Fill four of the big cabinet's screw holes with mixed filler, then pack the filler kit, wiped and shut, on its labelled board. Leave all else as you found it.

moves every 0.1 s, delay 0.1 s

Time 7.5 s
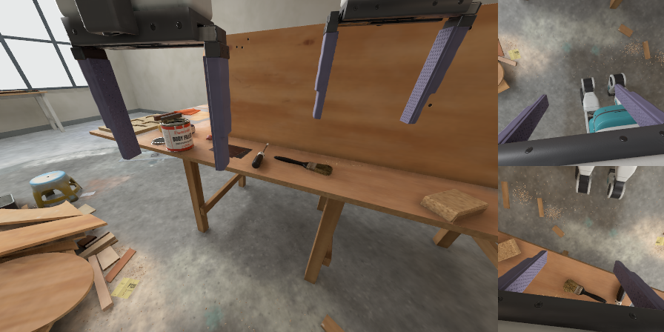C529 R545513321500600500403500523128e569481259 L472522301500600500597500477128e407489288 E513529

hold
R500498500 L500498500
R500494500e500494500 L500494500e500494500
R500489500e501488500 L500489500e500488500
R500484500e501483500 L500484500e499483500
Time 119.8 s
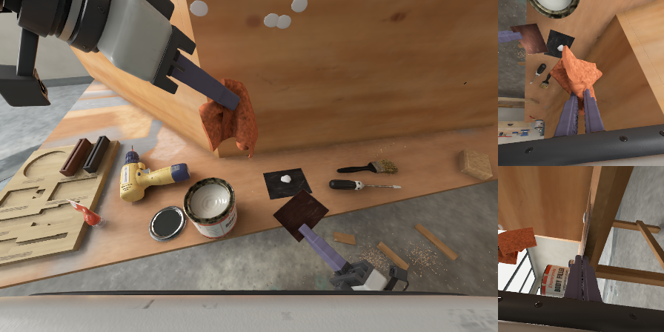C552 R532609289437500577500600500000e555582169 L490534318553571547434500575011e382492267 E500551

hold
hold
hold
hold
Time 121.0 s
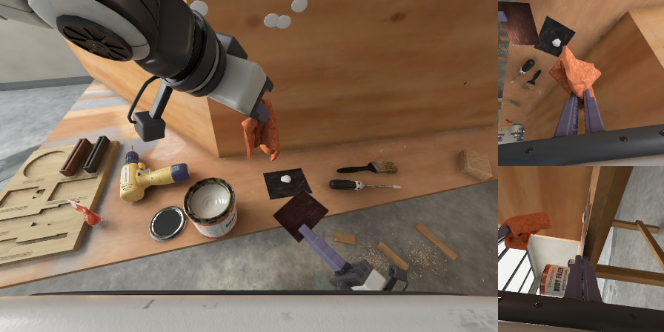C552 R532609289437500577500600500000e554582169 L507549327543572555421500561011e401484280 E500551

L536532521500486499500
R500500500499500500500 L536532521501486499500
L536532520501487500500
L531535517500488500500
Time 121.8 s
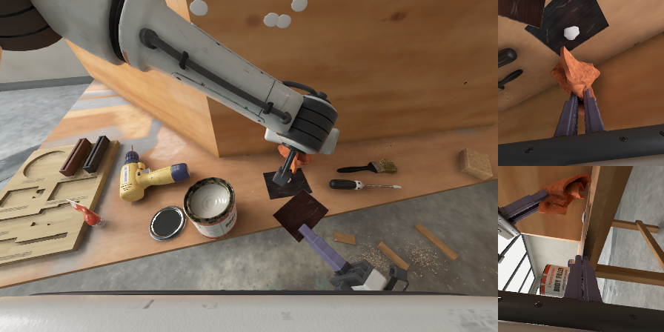C552 R532609289436500577500600500000e555582169 L532581340523572566406500533011e449495296 E500551

L498542494
L497535493
L497529493e505521506
L498521495e502521506
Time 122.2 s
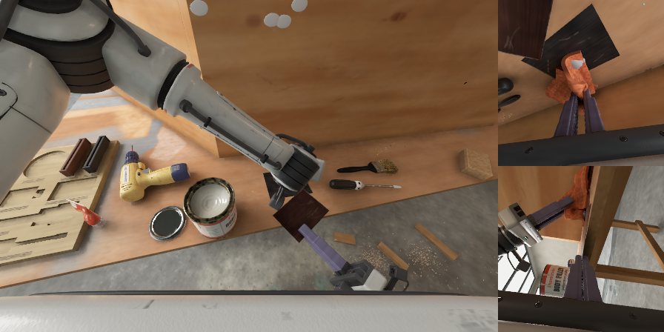C552 R532609289437500577500600500000e555582169 L532599337524571566406500533011e454506300 E500551

L497513497e498516505
L489506497499498500500e490507504
L481502495e487498502
L482500490500499500500e489496501
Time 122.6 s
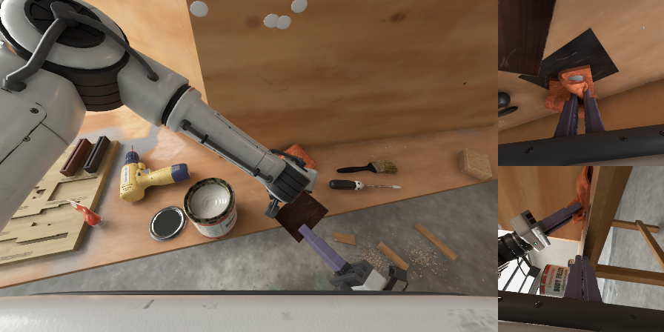C552 R532609289437500577500600500000e554582169 L528604335523572566405501532011e453513302 E500551

L487500484
L496501480
L505501480
R500500500 L514501484
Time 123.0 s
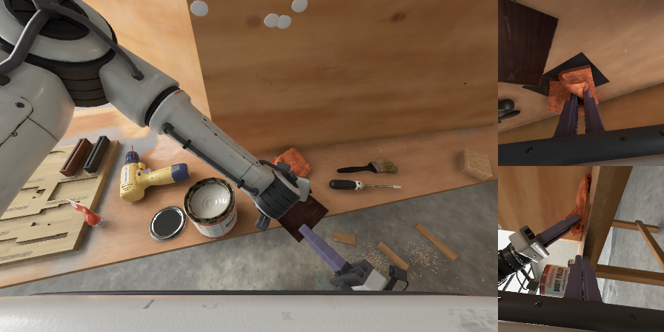C552 R532609289437500577500600500000e555582169 L524604328523571566405501532011e450511302 E500551

L520500491
L521500502
L519500510e509511500
L512500517e497515504
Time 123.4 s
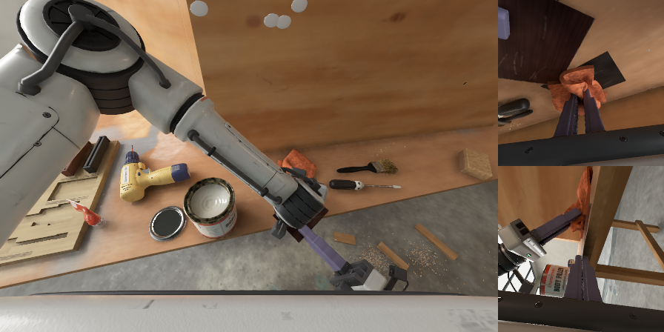C552 R532609289437500577500600500000e555582169 L532604326522572566405500532011e458513301 E500551

L504500521e493511504
L494500521
L485500517
L480500508
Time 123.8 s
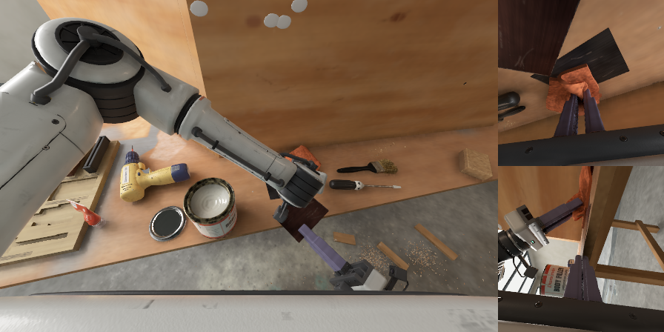C552 R532609289436500577500600500000e555582169 L533604335522572566405500532011e455517303 E500551

L479500499
L482500490
L487500483
L496500480
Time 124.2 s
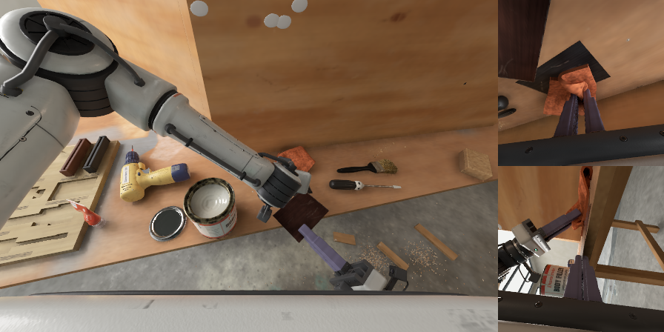C552 R532609289437500577500600500000e555582169 L524604333523572566405501532011e447516304 E500551

L504500481
L506497489
L505492498
L505483504
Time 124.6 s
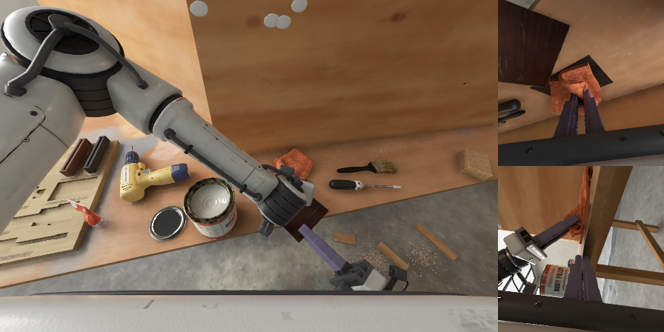C552 R532609289436500577500600500000e555582169 L525603326523572566405500532011e450515303 E500551

L505476507
L506471508
L506469507
L504465505
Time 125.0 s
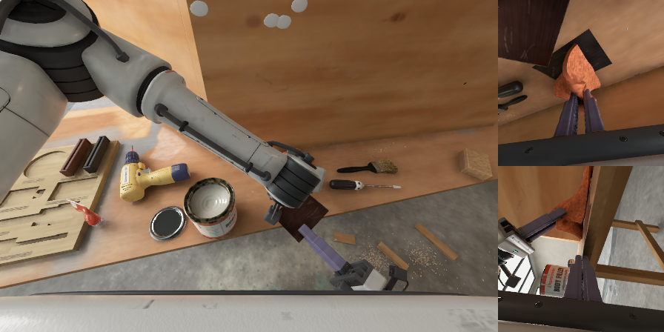C552 R532609289437500577500600500000e555582169 L528591329523572566405500532011e448510302 E500551

L503461503
L501458502
L500459501
L500469500e495482492
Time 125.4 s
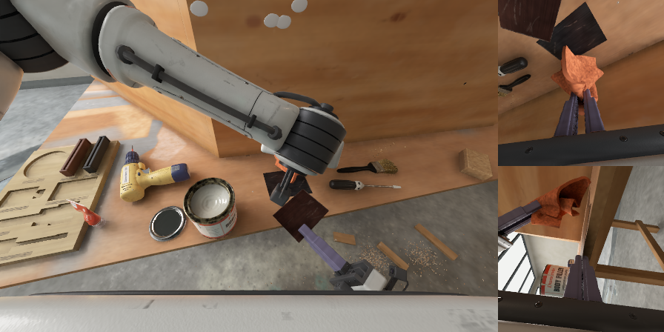C552 R532609289436500577500600500000e555582169 L529574330523572566405500532011e445501300 E500551

L500481500
L500491501
hold
L500500500
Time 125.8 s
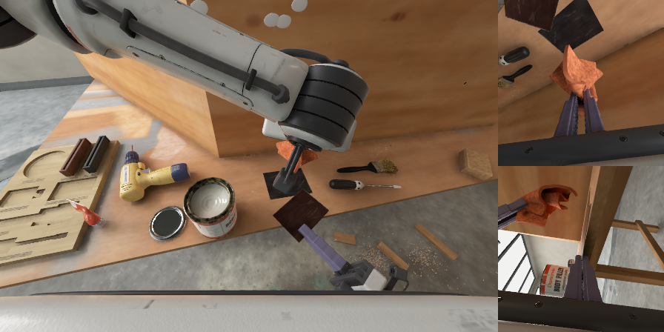C552 R532608289437500577500600500000e555582169 L529566330523572566405500532011e443495297 E500551

hold
hold
L500500500
hold
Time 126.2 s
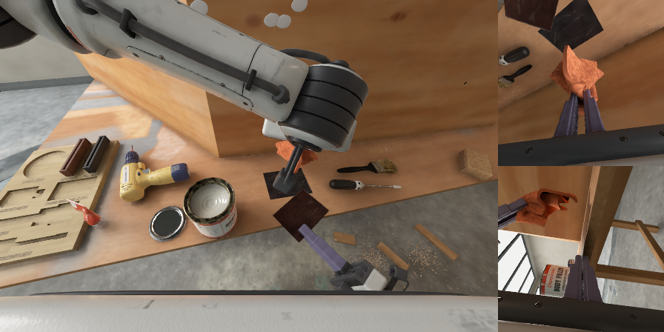C552 R532608289437500577500600500000e555582169 L529566330523572566405500532011e443495297 E500551

hold
hold
hold
hold
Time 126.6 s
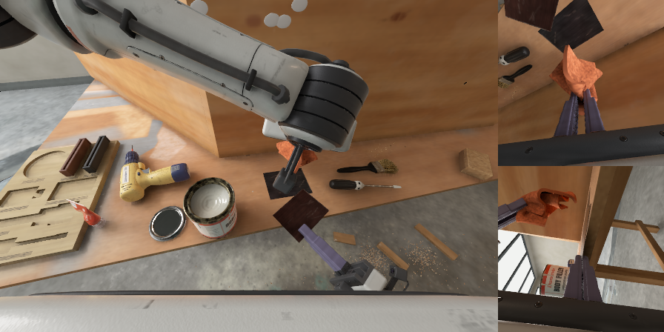C552 R532609289437500577500600500000e555582169 L529566330523572566405500532011e443495297 E500551

hold
hold
hold
hold
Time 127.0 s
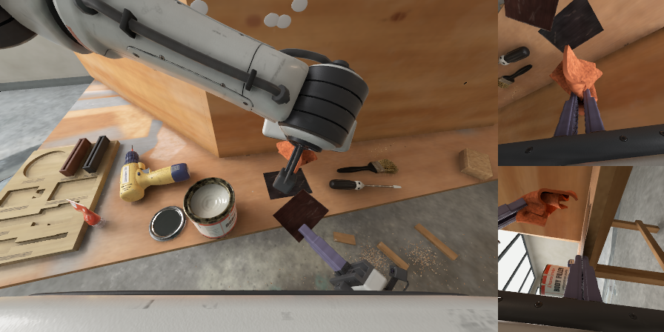C552 R532608289437500577500600500000e555582169 L529566330523572566405500532011e443495297 E500551

hold
hold
hold
hold
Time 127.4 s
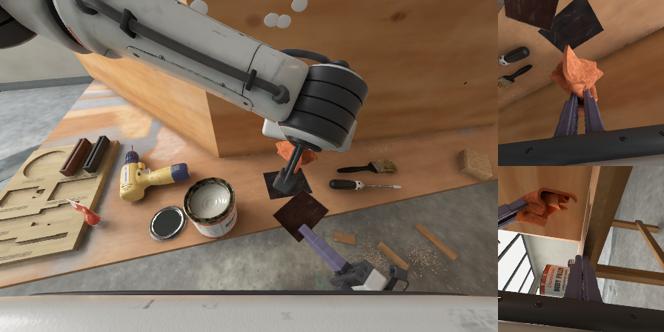C552 R532608289437500577500600500000e555582169 L529566330523572566405500532011e443495297 E500551

hold
hold
hold
hold
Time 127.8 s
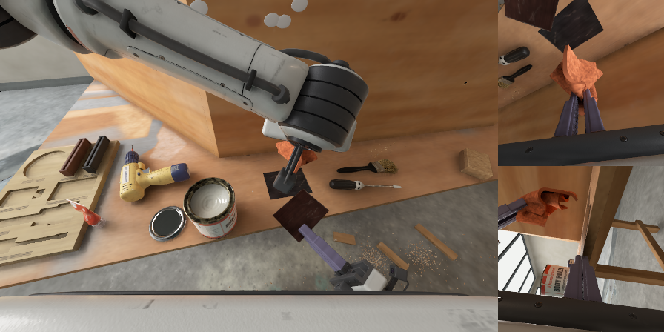C552 R532608289437500577500600500000e555582169 L529566330523572566405500532011e443495297 E500551

hold
hold
hold
hold
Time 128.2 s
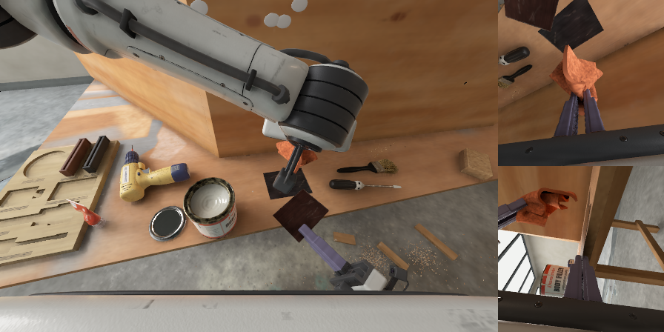C552 R532608289437500577500600500000e555582169 L529566330523572566405500532011e443495297 E500551

hold
R500500500500500500540 L494495498500501500500
R500500500500500500540 L486489496500504500500
R500500500500500500540 L476480493500509500500
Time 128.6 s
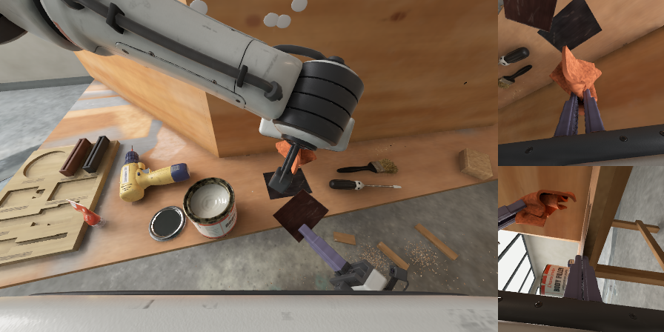C552 R532609289436500577500600500000e554582169 L527565330524572566406500534011e441495297 E500551

R500500500500500500540 L468473491500512500500
R501500498500500500540 L464470489500513500500
R505500493500500500520 L464470488500514500500
R516499482498499500500 L464470488500515500500
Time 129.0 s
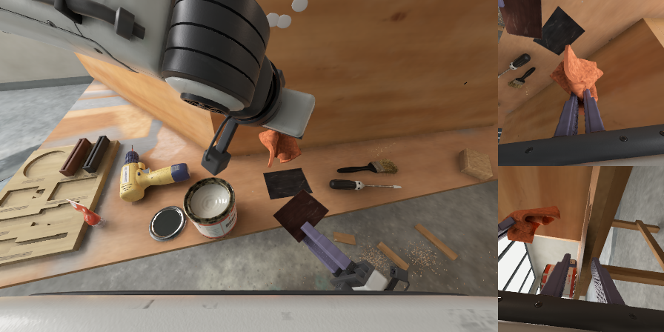C552 R533608288436500577500600500040e555582169 L513553325536571561414500550011e419491293 E500551

R524497474496496500500 L463469488500515500500e438506469
R518490483491490501500 L464470487500515500500e443511467
R508483497485484502500 L466472488500514500500e452515468
R503479507482480502500 L474479492500511500500
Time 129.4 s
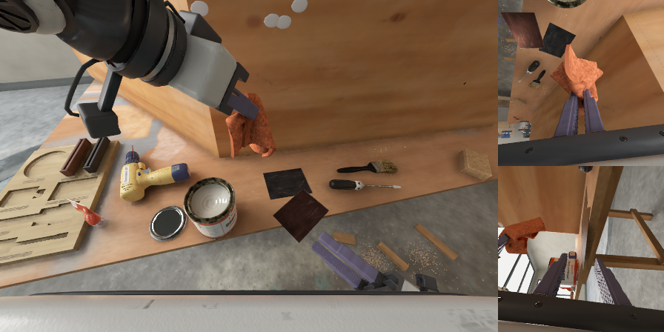C551 R540606280428507569500599489052e564576165 L496539320549570552427501568011e392494280 E500551

R501478511480479501500 L484486495500508500500
R502477514481479498500 L493493498
R503477517483479496500
R505478522485480492500
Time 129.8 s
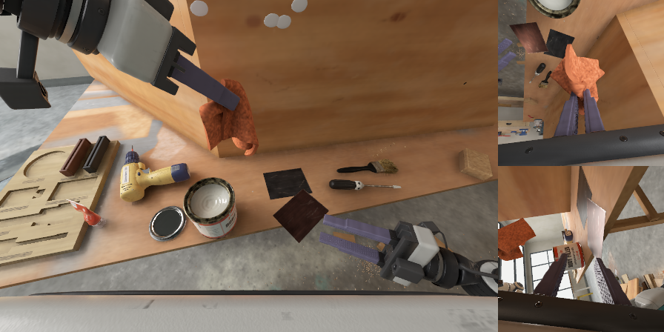C552 R541595285411524538509592462052e601575181 L490534318553570548433500574011e381499273 E500551

R507479525489482488500 L500500500500502500500
R507485521493487489500 L500500500
R506491515496493492500
R505493512498495493500
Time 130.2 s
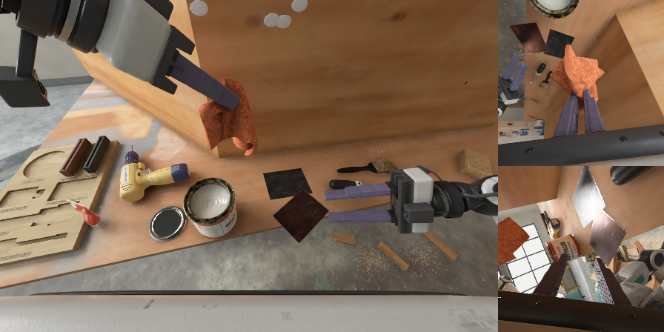C552 R544588295410542510533582453052e626564214 L490534318553570547433500575011e381499272 E500551

R505493512499495493500e513472530
R504493513498495493500e512467531
R505493514498496493500e507472530
R508493516497498492500e501490525
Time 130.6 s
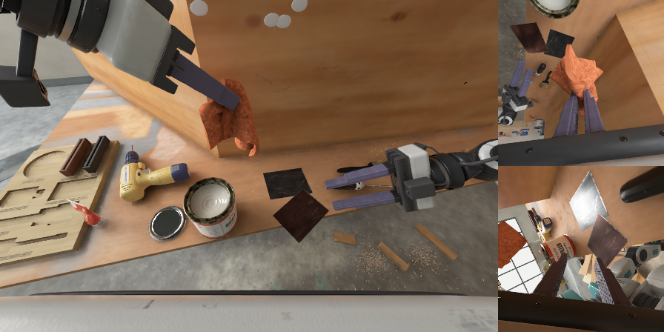C552 R546585300415552501546576453052e632551228 L490534318553570547433500575011e381499273 E500551

R509493517496499491500
R508493518496500490500
R508492519496501489500
R513491526494507484500
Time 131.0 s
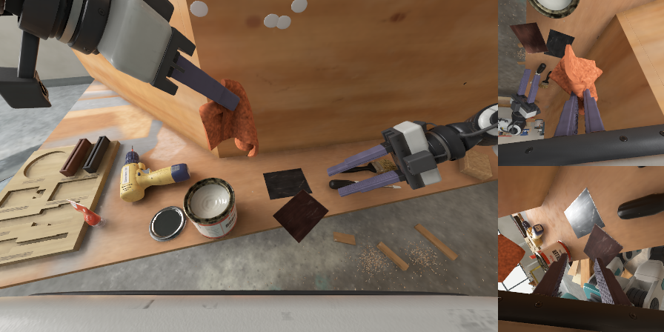C552 R550582308423564497556565449052e630552240 L490534318553570547433500575011e381499273 E500551

R518492533491513479500
R522496530488519478500
R525503522487525480500
R528513512487530484500
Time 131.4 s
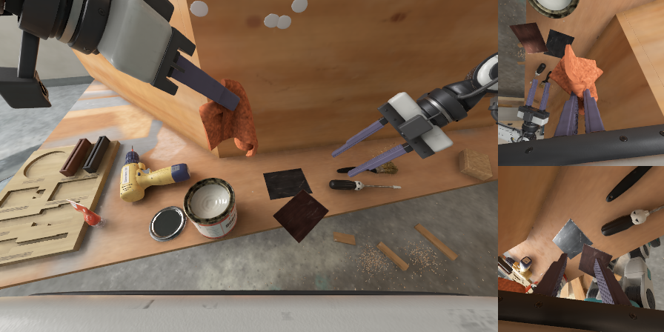C552 R559580320445584499558537427052e626553257 L490534318553570547433500575011e381499273 E500551

R530520503486533486500 L501500499500501500500
R531525497486535488500
R530526494487535489500
R524520494490527491500
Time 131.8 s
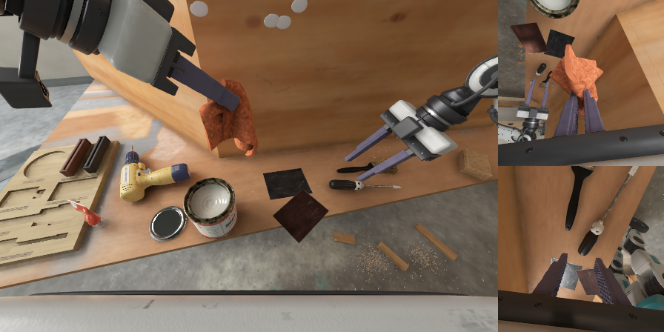C552 R572589321465593503517509402052e627549256 L490534318553570547434500575011e381499273 E500551

R515513496493518494500
R508507499496510497500
hold
R500500500
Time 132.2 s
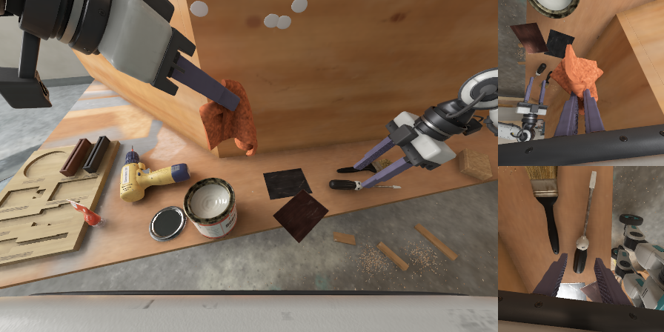C552 R578594320472596502493500400052e628548253 L490534318553570547434500575011e381499273 E500551

hold
hold
hold
hold
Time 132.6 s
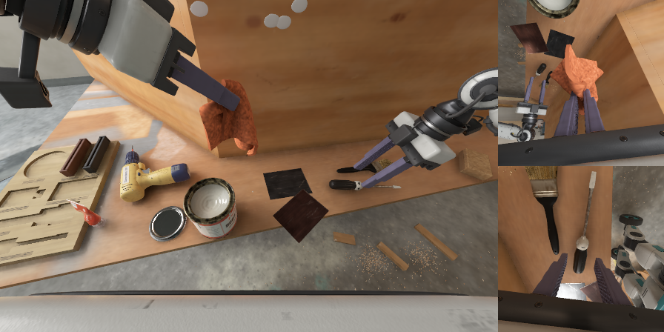C552 R578594320472596502494500400052e628548253 L490534318553570547434500575011e381499273 E500551

hold
hold
hold
R500502500
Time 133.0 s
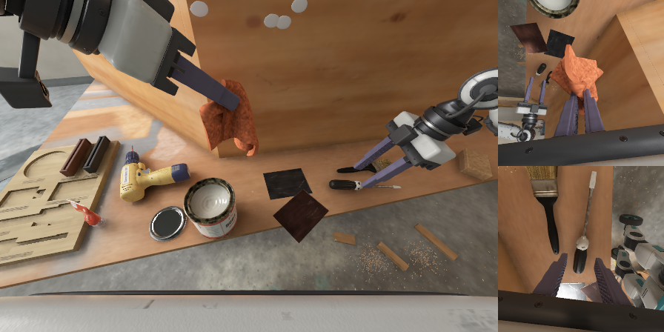C552 R578594320472596502494500400052e628548253 L490534318553570547434500575011e381499273 E500551

R500513500
R500524501
R500527500 L500500500
R500525500
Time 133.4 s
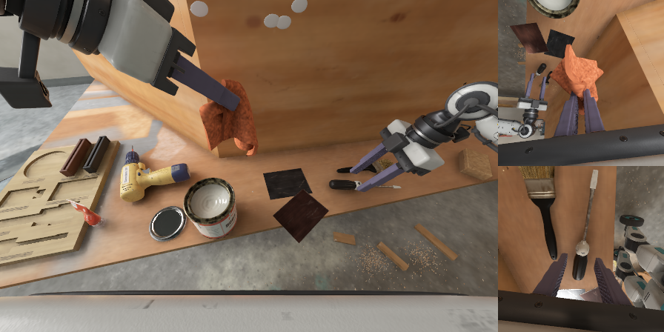C552 R578601320472596501494500400052e628550252 L490534318553570547434500575011e381499273 E500551

R500517500
R499509500
R500504500
hold
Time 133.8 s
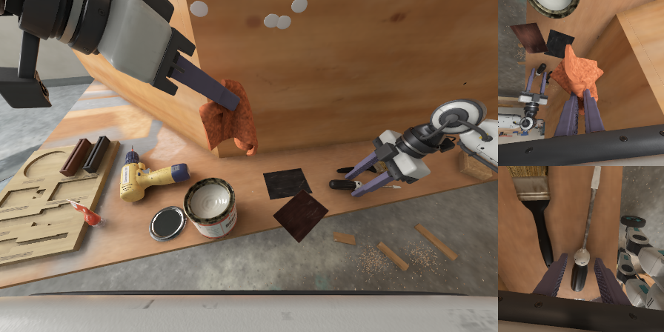C552 R578608320472596502494500400052e628551251 L490534318553570547434500575011e381499273 E500551

hold
hold
R500500500500500500460
R500500500500500500460
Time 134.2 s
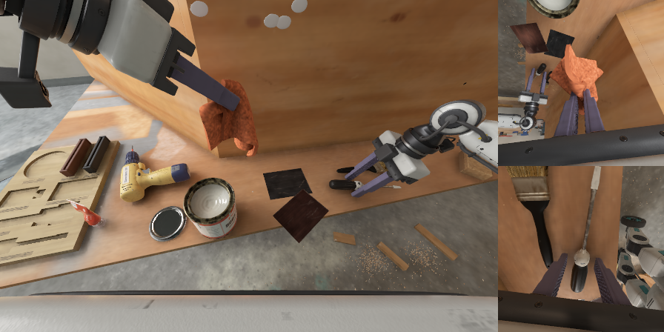C552 R578608320472596502494500400052e628552251 L490534318553570547434500575011e381499273 E500551

R500500500500500500460
hold
R500500500500500500468
hold
